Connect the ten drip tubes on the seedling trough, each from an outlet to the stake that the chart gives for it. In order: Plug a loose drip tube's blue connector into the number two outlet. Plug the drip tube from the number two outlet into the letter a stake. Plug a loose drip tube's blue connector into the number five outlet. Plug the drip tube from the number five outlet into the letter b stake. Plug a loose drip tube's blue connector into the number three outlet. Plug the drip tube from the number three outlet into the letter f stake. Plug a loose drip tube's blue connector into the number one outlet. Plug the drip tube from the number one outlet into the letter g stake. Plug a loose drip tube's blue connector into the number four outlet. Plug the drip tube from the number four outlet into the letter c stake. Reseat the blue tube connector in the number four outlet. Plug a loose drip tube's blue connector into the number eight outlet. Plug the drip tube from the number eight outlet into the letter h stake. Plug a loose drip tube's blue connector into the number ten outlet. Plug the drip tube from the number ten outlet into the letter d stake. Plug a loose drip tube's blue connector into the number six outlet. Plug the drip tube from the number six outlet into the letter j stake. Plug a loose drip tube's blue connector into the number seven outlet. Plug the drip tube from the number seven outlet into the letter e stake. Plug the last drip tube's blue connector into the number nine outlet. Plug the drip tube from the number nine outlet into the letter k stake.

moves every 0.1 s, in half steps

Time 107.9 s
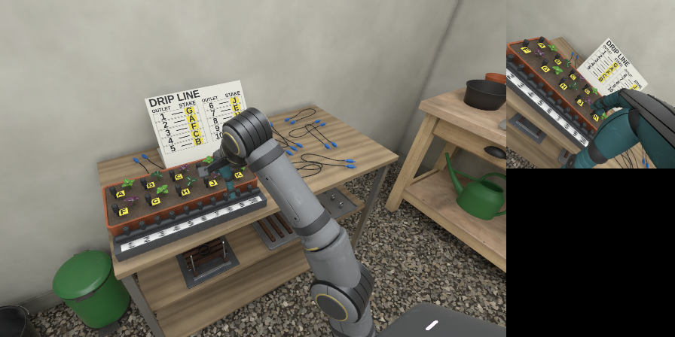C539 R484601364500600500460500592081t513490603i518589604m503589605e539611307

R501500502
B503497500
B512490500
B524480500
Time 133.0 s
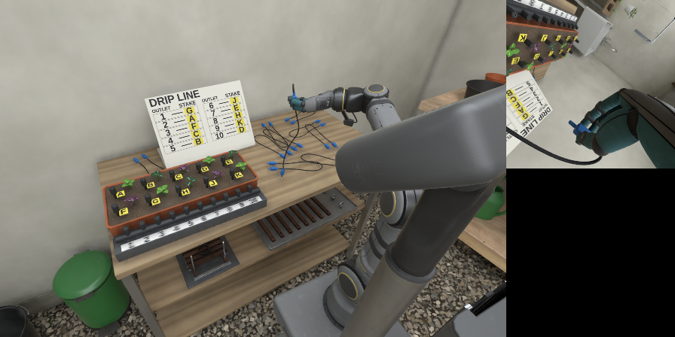C539 R531584436445517582417499445006t513530604i518549605m503549605e574590336

hold
hold
hold
hold
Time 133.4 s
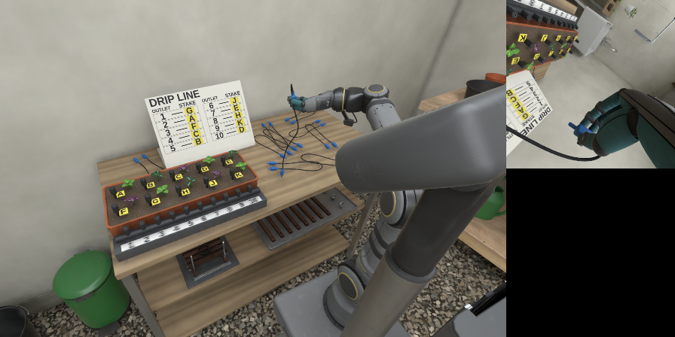C539 R531584436445517582417499445006t510530604i518548605m502550605e574590336

hold
Rt506533481m502485492
hold
hold
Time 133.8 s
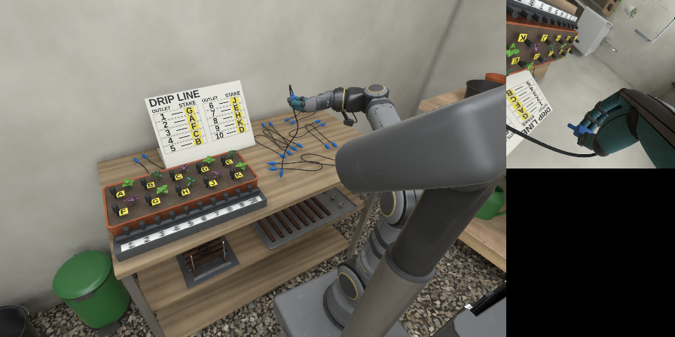C539 R531584436445517582417499445006t510530604i518547605m506550605e574590336

hold
hold
Rt511534481i498481489
hold
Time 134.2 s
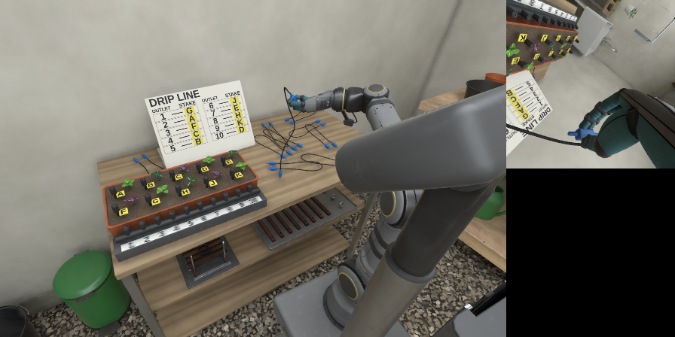C539 R531584436445517582417499445005t504530603i518544604m508551605e574590336

Rt515534481i498483490
hold
Rt516534481m496483491
hold
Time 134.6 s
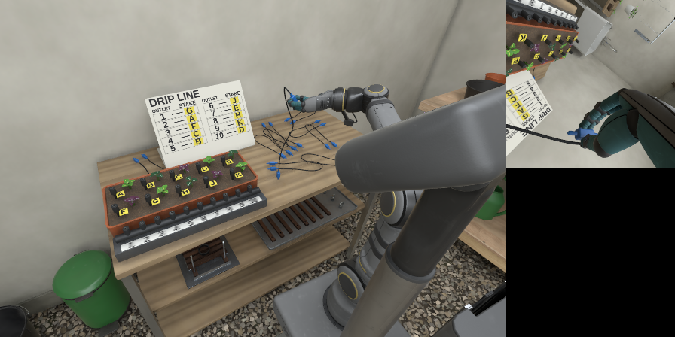C539 R531584436445517582417499445005t506530603i518545604m507551605e574590336

Rt516535480i498482490
hold
Ri498478488m502488494
Rt505536479m502492495
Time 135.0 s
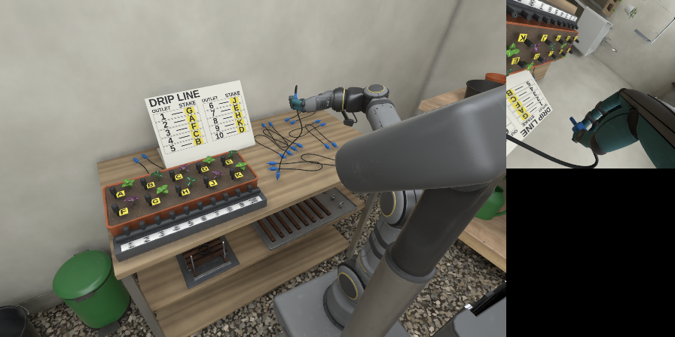C539 R531584436445517582417499445005t519529604i517549605m503544603e574590336

Rt501535480i499476487m501494497
hold
Rt498534481
hold
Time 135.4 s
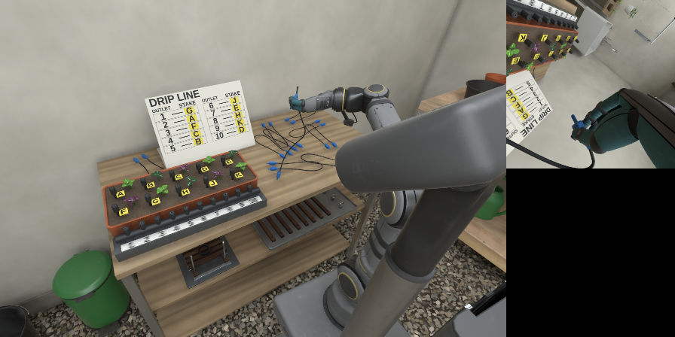C539 R531584436445517582417499445004t520530604i517549605m504544603e574590336

hold
Rt497534480i499475486
hold
hold
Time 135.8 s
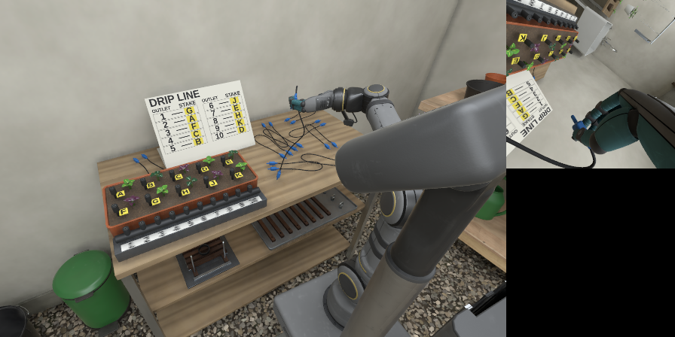C539 R531584436445517582417499445005t519530604i517549605m504545603e574590336

hold
Rt498534481m500492495
hold
hold
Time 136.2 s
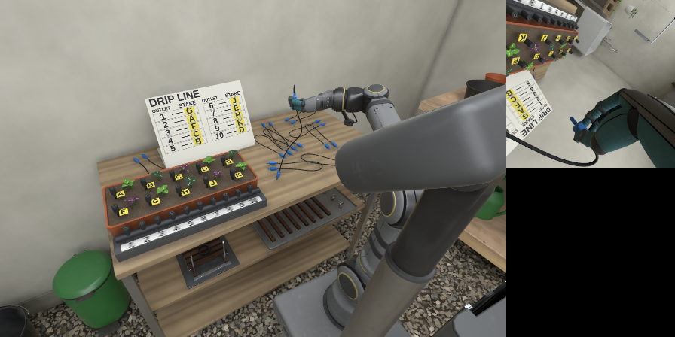C539 R531584436445517582417499445006t516530604i518550605m503548604e574590336

hold
Rt501534481i498475487m502489494
hold
hold
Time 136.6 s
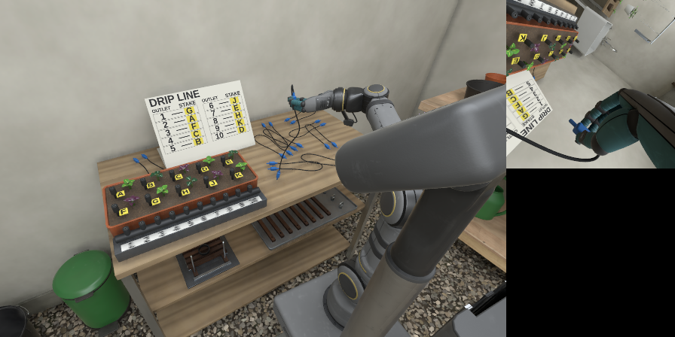C539 R531584436445517582417499445006t513530604i518549605m504549605e574590336

hold
hold
hold
Ri498478488m499486493
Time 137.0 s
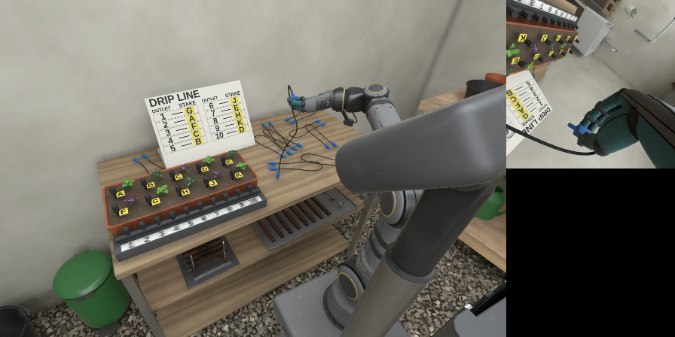C539 R531584436445517582417499445007t509530604i518547605m505551605e574590336

hold
Rt508534481m500485493
hold
hold
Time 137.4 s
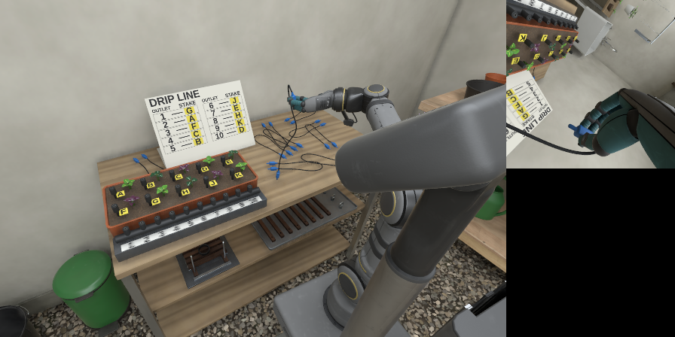C539 R531584436445517582417499445007t509530604i518547605m504551605e574590336

hold
Rt509534480e511500501
Re519502501
Re527502500
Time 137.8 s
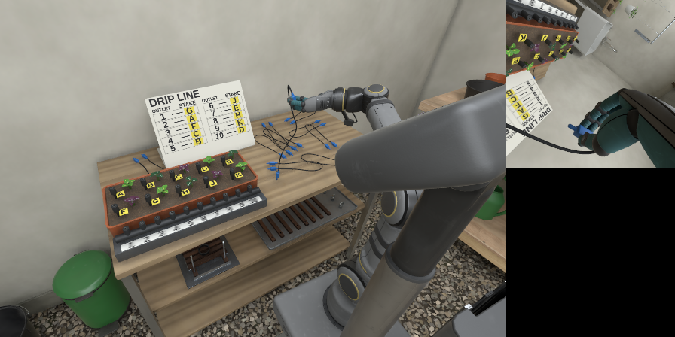C539 R531584436445517582417499444007t509530604i518547605m505551605e575590336

Rt510534480e534504501
Re538504501
Re545508504
Re552510506
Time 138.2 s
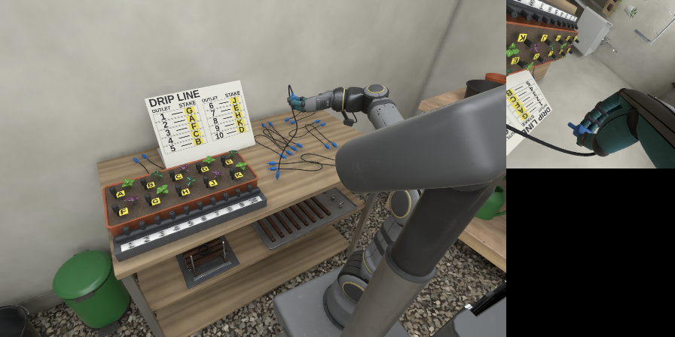C539 R531584436445517582417499444007t511529604i518547605m505550605e580590336

R501500502e559514508
Re566518512
Re573522516
Re575526522
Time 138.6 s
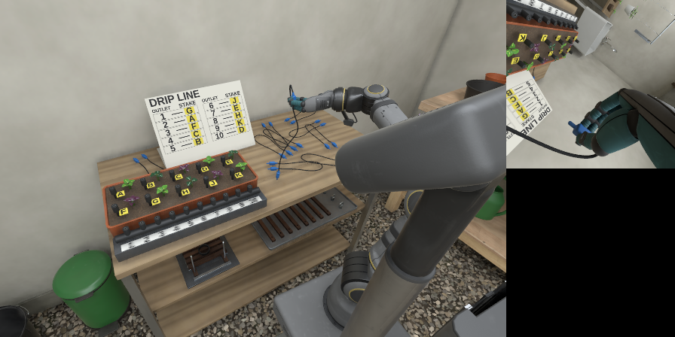C539 R531584435445517582417499444007t512529604i518547605m505549605e589593338

Re577532528
Re574536533
Re571540536
Re566542539
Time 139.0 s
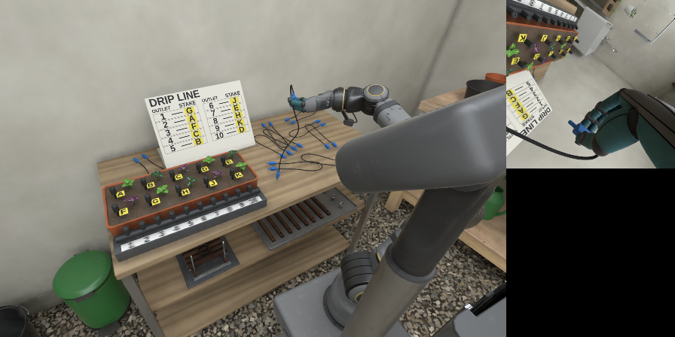C539 R531584436445517582417499444007t513529604i518548605m505549605e600598342

R496500495e554536528
R490500480
R483502455
R475502428
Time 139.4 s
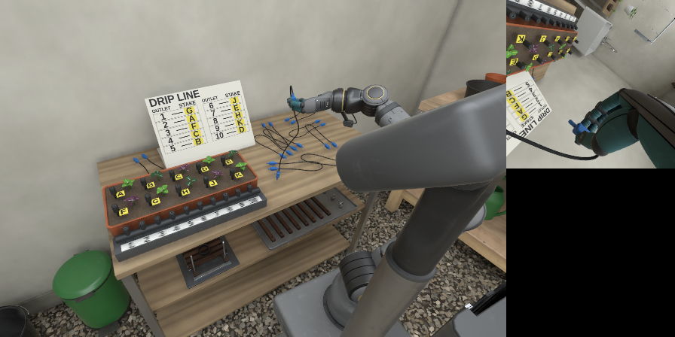C539 R530584433445517582417499445006t513529604i518548605m505549605e607602344

R468500403
R462500384
R458500371
R454500365
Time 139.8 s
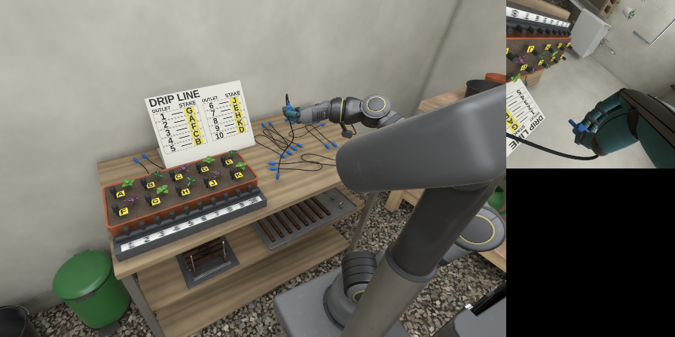C539 R526584420446517582417499445006t514529604i518548605m505548605e610604333

R450504365e517526428
R441510369499498498500e517528443
R430522381e517524466
R415534396
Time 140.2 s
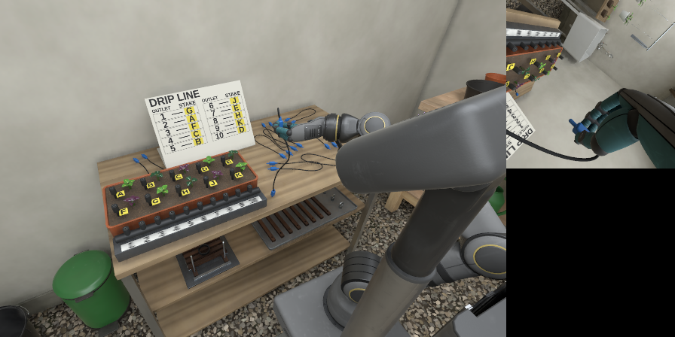C539 R517585397446517582417500445006t514529604i517548605m505548605e613608323

R404544414e496498493
R395552425499498498500e484484503
R389556433
R387556435
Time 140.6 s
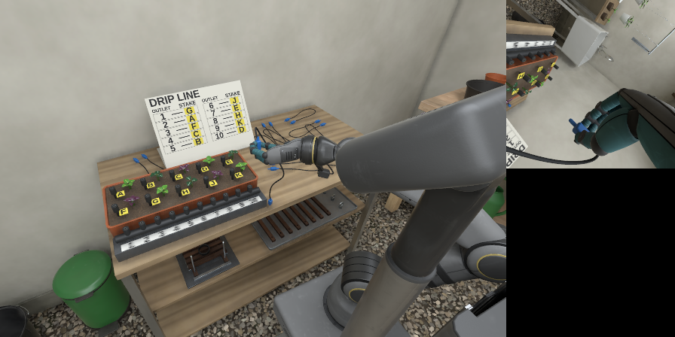C539 R502592385446518582417500445006t515529604i517548605m505548604e611606322

R385556436499500498500
R385554434
R385554434
R387556433498498499500
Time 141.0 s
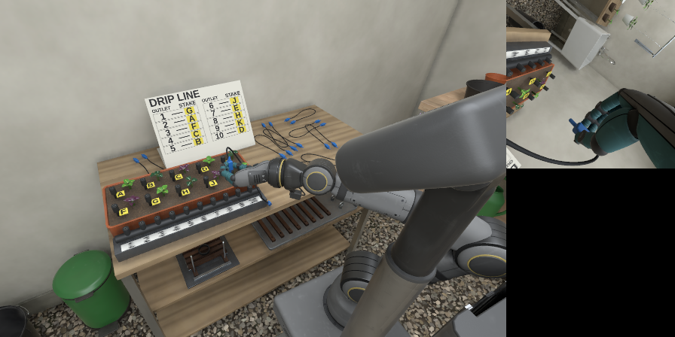C539 R484600375446519582416501445006t515529604i517548605m505548604e602600321

R387558435498498499500
R387560435
R384564438499498498500
R384570446
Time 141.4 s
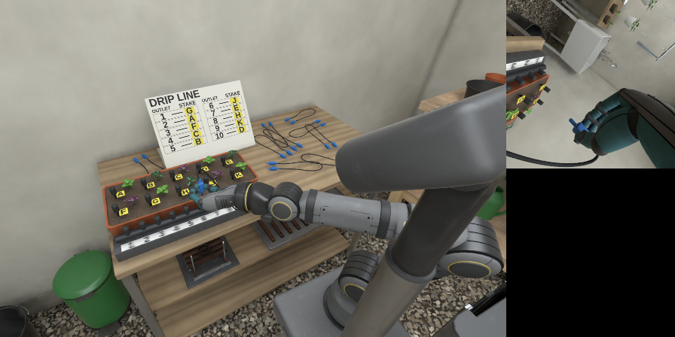C539 R467609365446520582417501445006t515529604i517548605m505548604e588595317

R387580456t503535480m499489494
R392588465
R394594473
R398598478t503535480m501490495
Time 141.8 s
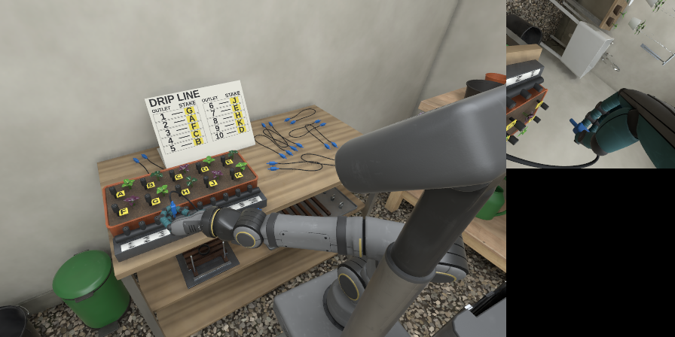C539 R452620359446520582417502445006t515529604i517548605m502548604e571593314

R398594492e378508511
R399584511
R401576537
R405566567
